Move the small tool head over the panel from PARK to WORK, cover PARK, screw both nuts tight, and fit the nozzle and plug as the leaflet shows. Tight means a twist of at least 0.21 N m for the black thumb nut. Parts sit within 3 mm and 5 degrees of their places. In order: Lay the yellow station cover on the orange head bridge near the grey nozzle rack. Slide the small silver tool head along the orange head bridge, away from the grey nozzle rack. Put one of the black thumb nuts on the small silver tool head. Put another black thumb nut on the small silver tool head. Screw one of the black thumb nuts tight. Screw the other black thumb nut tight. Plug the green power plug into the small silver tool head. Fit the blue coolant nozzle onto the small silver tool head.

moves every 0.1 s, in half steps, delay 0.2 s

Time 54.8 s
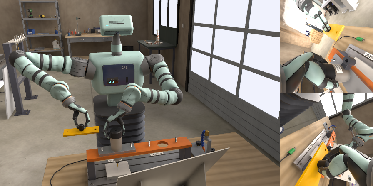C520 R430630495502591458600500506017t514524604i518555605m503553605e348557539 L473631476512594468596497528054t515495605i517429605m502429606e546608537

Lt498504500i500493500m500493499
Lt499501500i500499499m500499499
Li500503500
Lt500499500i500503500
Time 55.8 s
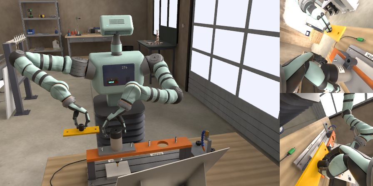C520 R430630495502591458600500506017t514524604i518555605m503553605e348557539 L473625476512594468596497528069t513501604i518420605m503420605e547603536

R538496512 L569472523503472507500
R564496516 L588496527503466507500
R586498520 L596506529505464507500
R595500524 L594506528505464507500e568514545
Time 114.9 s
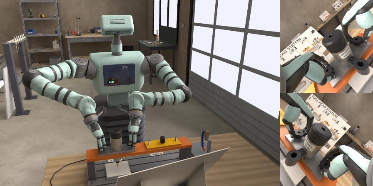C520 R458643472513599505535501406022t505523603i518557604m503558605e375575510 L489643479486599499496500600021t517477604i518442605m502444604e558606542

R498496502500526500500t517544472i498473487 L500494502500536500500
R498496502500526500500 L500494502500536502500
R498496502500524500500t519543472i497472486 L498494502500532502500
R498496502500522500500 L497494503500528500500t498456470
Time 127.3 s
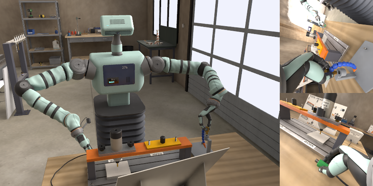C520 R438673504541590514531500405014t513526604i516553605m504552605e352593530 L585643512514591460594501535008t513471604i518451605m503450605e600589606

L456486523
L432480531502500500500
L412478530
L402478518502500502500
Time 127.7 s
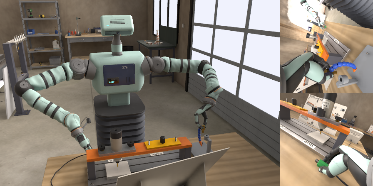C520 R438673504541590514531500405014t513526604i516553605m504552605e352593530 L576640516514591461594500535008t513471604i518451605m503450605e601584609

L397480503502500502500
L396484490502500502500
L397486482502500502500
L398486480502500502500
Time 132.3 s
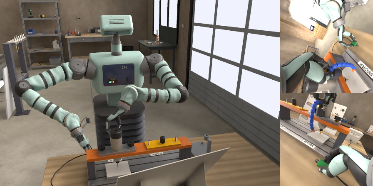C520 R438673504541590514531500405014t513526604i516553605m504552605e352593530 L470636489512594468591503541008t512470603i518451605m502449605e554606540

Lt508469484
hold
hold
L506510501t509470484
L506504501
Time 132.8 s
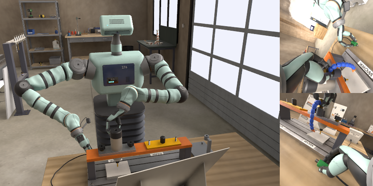C520 R438673504541590514531500405014t513526604i516553605m504552605e352593530 L470636489512594467591503541007t512470603i518451605m502449605e554607540

R502496500 L505498503
L505492503
hold
hold
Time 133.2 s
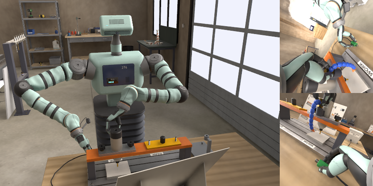C520 R438673504541590514531500405014t513526604i516553605m504552605e352593530 L470636489512594468591502541008t514470603i518451605m502449605e554606539

R502472502498498502500 Lt505476489i498517492m501510496
R502450500494494501500 Lt502492498i499506498m500504499
R502446498485486503500 Lt500501500i501500500m500499500
R501450494477480503500 Lt501501500i502499500
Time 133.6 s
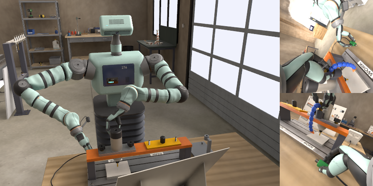C520 R437668504541591513533498406014t513526604i516552605m504552605e351589531 L470636489512594468591502541009t513470604i515450605m502449605e554606539

R502452492473476502500 Lt501502499i501499499m500499499
R502452492472474504500 L503492503t501502499i500499499m500499499
R500452492472474504500 L500476510t500506500i500496499m500496499
R500452492473474502500 L501458516t499512501i500489500m501489499
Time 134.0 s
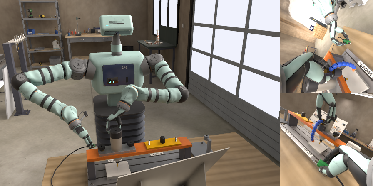C520 R437658501537593502549482415014t513526604i516552605m504552605e348583533 L471635489512594468591502541014t514472603i518446605m502446605e554605539

R500452492475476503500 L519450525498494500500t499513501i500487500m501485499
R499452494474476505500 L544452534498488498500t499510501i500491500m501491500
R501454494472474504500 L570462535498484498500m501497500
R502454492472474504500 L587472535497480495500m501502500
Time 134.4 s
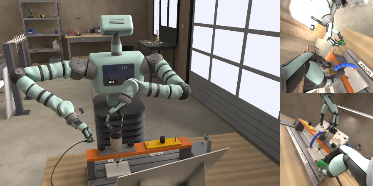C520 R437648499535593490565468431014t513526604i516552605m504552605e346577536 L475626494514594468589502545038t513484604i518435605m503432604e559599539

R502452492472474504500 L595478534497478495500m500502500
R500452492473476502500 L597480535497478495500m500501501
R500454492473476502500 L595480534497478495500e567480551
R498454491472474504500 L589482533497480493500
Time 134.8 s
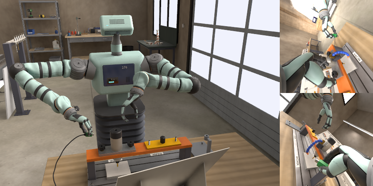C520 R437638496536590477577457453014t513526604i516552605m504552605e344572540 L495621501521592468581502558040t513487604i518434605m503434605e574594548

R498454491472474504500 L574484528499484494500
R500454492473476502500 L557488522499486496500
R500454492473476502500 L532492513
R500454492475474503500 L511496504
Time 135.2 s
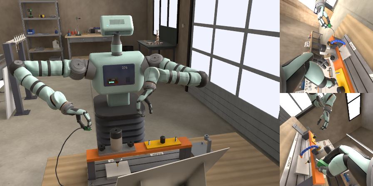C520 R437628494539586466585452478014t513526604i516552605m504552605e342571545 L511618507528591469573500568040t513487604i518434605m503434605e585590559

R500456492472474504500
R502458488472476504500e495526505
R508462490473476502500e500532498
R515468489473474502500e502530488
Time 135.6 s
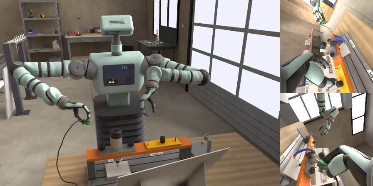C520 R437619491544579457588453505014t513526604i516552605m504552605e340575548 L512618508529591469573500569040t513487604i518434605m503434605e586589560

R521474488473474502500
R527480487473476502500
R533488487472476504500
R538492486472476504500
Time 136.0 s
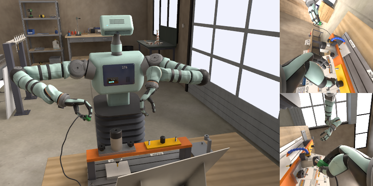C520 R441613488552571451586459531014t513526604i516552605m504552605e342581544 L512618508529591469573500569040t513487604i518434605m503434605e586589560

R540496486472476504500
R542498486472474504500
R544498487472474504500
R542496486473476502500
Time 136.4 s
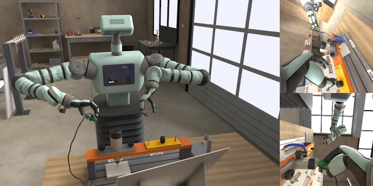C520 R451613484561560448577472557014t513526604i516552605m504552605e348589535 L512618508529591469573500569040t513487604i518434605m503434605e586589560

R542496484473476502500
R542498484472476504500
R542498484472476504500
R542496486472476504500
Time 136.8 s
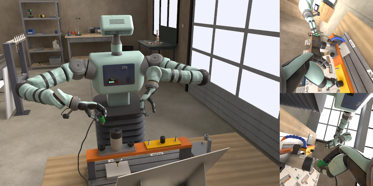C520 R460613480568552449566485573014t513526604i516552605m504552605e356594526 L512618508529591469573500569040t513487604i518434605m503434605e586589560

R540496486472476504500
R538498486474476505500
R531508490481482504500
R520516494487490501500
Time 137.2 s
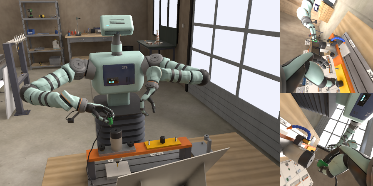C520 R469613477576544453551503586014t513526604i516552605m504552605e366596518 L512618508529591469573500569040t513487604i518434605m503434605e586589560

R509512498494496501500
hold
hold
hold
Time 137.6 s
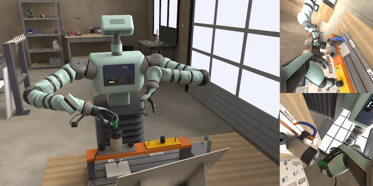C520 R472615475578542454547508588014t513526604i516552605m504552605e369597516 L512618508529591469573500569040t513487604i518434605m503434605e586589560

hold
hold
L500498502
L498498502
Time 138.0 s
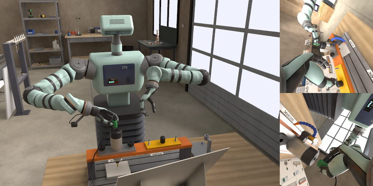C520 R472615475578542454547508588014t513526604i516552605m504552605e369597516 L512618508529591469573500569040t513487604i518434605m503434605e586589560

hold
hold
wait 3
R503496505502500502500
R505498505503500505500
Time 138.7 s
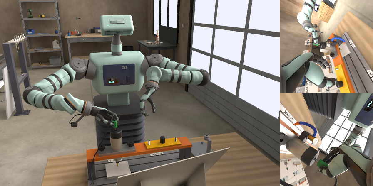C520 R472615475578542454547508588014t513526604i516552605m504552605e369597516 L512618508529591469573500569040t513487604i518434605m503434605e585589560

R503500505
R502504502
R500506502
R500508502500500498500
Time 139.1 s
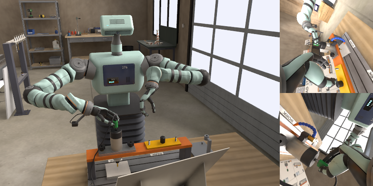C520 R472616476577544455547508588014t513526604i516552605m504552605e369597516 L512618508529591469573500569040t513487604i518434605m503434605e585589560

R498510502503500497500
R498514500505500495500
R498516498508500493500
R498516498509500494500
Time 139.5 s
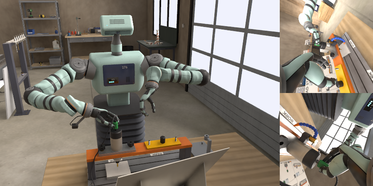C520 R472618476578543456547505588014t511526604i516552605m503553605e369599516 L512618508529591469573500569040t513487604i518434605m503434605e585589560

R497516495512500492500 L500498498
R495516493514500491500
R496518491512500492500
R498518491509500496500
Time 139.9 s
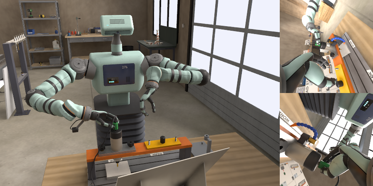C520 R472620476582541460547494588014t508527603i515553605m503554605e370603517 L512618508529591469573500569040t513487604i518434605m503434605e585589560

R499518494
hold
hold
R497510495497502505500
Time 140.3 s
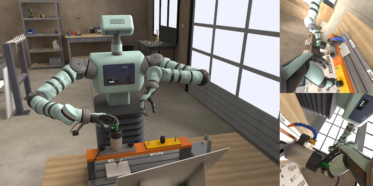C520 R472621476583541462546490588014t506528603i515553605m503555605e371605517 L512618508529591469573500569040t513487604i518434605m503434605e585589560

R498510498492502509500
R498510498490500510500
R498510498492500510500
R498510498494502507500
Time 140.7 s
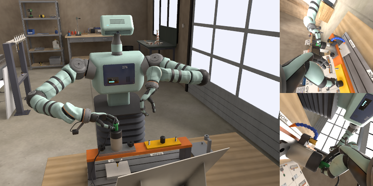C520 R472621476581542459547496588014t507527603i515553605m503555605e371603517 L512618508529591469573500569040t513487604i518434605m503434605e585589560

R498510498
R498510498
hold
R498510498500500502500
hold
R498510498499500504500
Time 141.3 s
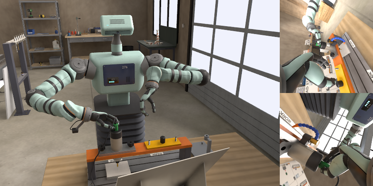C520 R472621476580543458547499588014t508527603i515553605m503554605e370602517 L512618508529591469573500569040t513487604i518434605m503434605e585589560

R500506500492500509500
R501500504485500513500
R503498505481500512500
R505496507481500512500
R504494509483500513500
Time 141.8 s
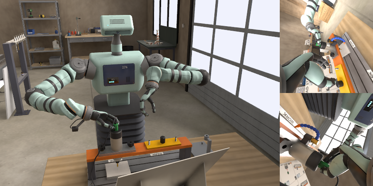C520 R472620476577544455547508588014t510526604i515553605m503553605e370598516 L512618508529591469573500569040t513487604i518434605m503434605e585589560

R504492509487500512500
R503492507492500507500
R503494507
hold
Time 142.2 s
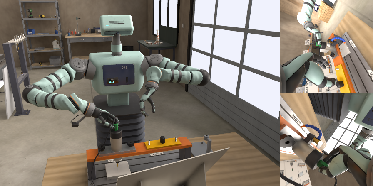C520 R472620476574545450546521586014t513525604i515552605m504551604e369594515 L512618507529591469573500569040t513487604i518434605m503434605e585589560

hold
R501498504505500497500
R500502502511500494500
R500506500513500495500
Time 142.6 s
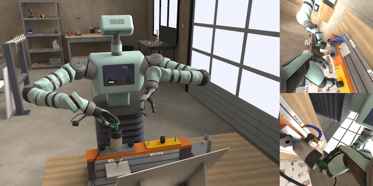C520 R473619476574545450546521586014t513525604i516552605m504551604e369595515 L512618507529591469573500569040t513487604i518434605m503434605e585589560

R500510500511500494500
R500510500507500495500
hold
R502502502495500503500
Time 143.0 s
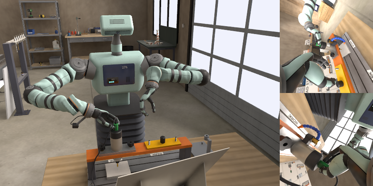C520 R472620476576546454546511588014t510525604i515552605m504552605e370597516 L512618508529591469573500569040t513487604i518434605m503434605e585589560

R503498503491500506500
R503498503492498507500
hold
hold
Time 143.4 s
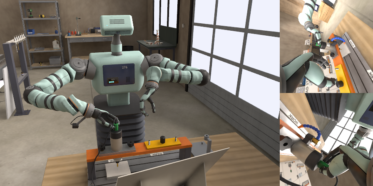C520 R472620476575545452546515587014t511525604i515552605m504552605e370596515 L512618508529591469573500569040t513487604i518434605m503434605e585589560

R501492504500500500500
R501484504
R502476502500500500500
R499472504
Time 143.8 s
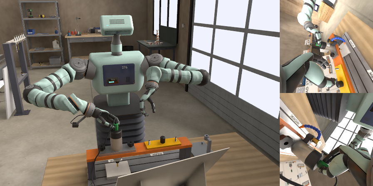C520 R472619476575546452546516588014t513525604i516552605m504552605e369595515 L512618507529591469573500569040t513487604i518434605m503434605e585589560

R499476506505500497500
R497490503509500494500
R500496500507500495500
hold
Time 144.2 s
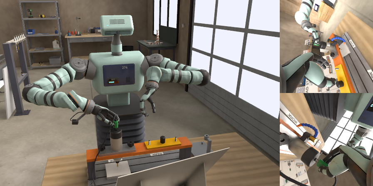C520 R472615477576546454546513588014t514526604i516552605m504551604e369594515 L512618508529591469573500569040t513487604i518434605m503434605e585589560

R500500500
hold
hold
hold
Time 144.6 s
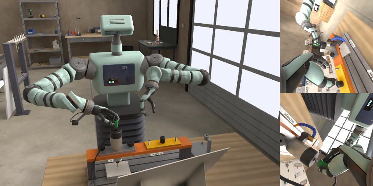C520 R472616476576546455546510588014t514526604i516552605m504551604e370595515 L512618507529591470573500569040t513487604i518434605m503434605e585589560

hold
R501498504
hold
hold
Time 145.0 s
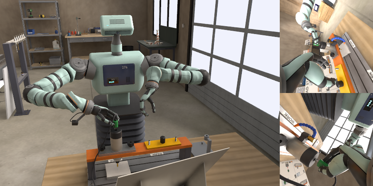C520 R473616476576546455546510588014t514526604i516552605m504551604e370595515 L512618507529591469573500569040t513487604i518434605m503434605e585589560

hold
R500496502496500499500
R498498502493500496500
R498500502
R500502502
R500506502
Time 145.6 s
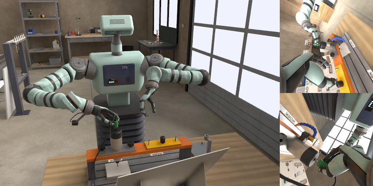C520 R472616476577544453546512588014t514526604i516552605m504551604e369596516 L512618508529591469573500569040t513487604i518434605m503434605e585589560

R500510502502500498500
R500512502503500497500
R498514500505500495500
R498514498508500493500
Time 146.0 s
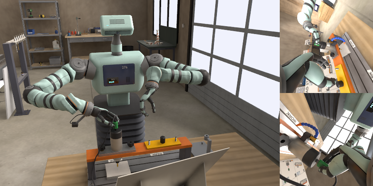C520 R472618476578543454546511588014t512526604i516552605m504552605e369597516 L512618508529591469573500569040t513487604i518434605m503434605e585589560

R497514495509500494500
R497516495512502492500
R497518493514502491500
R496520491514500493500
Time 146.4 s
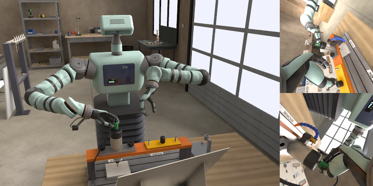C520 R472619476580542457546503589014t509526604i515552605m503553605e370601517 L512618508529591469573500569040t513487604i518434605m503434605e585589560

R496520491509500496500
R498518491
hold
R498516491502502502500
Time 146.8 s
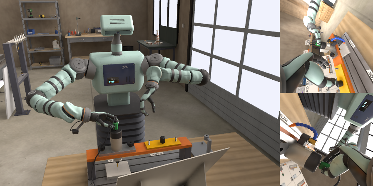C520 R472620476582540460546494589013t504528603i515552605m503555605e371604517 L512618508529591469573500569040t513487604i518434605m503434605e585589560

hold
hold
R498514489508500502500
R498514489514500503500
R498514489514502503500
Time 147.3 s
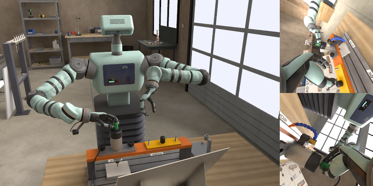C520 R472621476582541460546493588013t504528603i515553605m503555605e371604517 L512618508529591469573500569040t513487604i518434605m503434605e585589560

R499514487512502502500
R498514489508502502500
hold
hold
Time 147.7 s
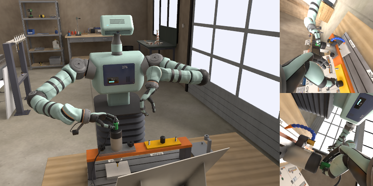C520 R472621476582545464546485587013t505528603i515553605m503556605e372605517 L512618508529591469573500569040t513487604i518434605m503434605e585589560

hold
R499504496492500507500
R500498498485500511500
R502496498483500515500
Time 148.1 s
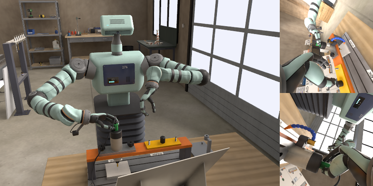C520 R472621475582545464547485587013t505528603i515553605m504556606e372604516 L512618508529591469573500569040t513487604i518434605m503434605e585589560

R504494501481500514500
R503490503483500511500
R503490503486500509500
R502490502
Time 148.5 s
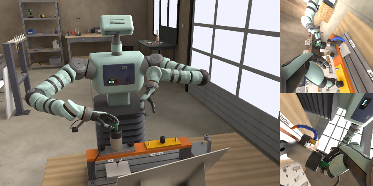C520 R472620476578547458547501588014t509527604i516553605m504554605e371599515 L512618508529591469573500569040t513487604i518434605m503434605e585589560

hold
hold
hold
R502494502t503515495i500488496m500496498
